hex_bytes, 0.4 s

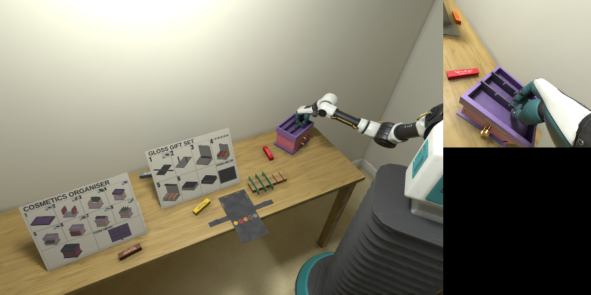R 423 1053 1276, -5 100 2, -78 -6 63, 0, tips 14 39 125, 24 54 126, 5 53 126, -10 43 56, -22 42 51. Base. Camera 1981, -1 69 72, 100 2 0

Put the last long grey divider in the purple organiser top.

89781469F810801781D6680679A7FE80286D7F88018867FF8027F08387FD7E982D800800800
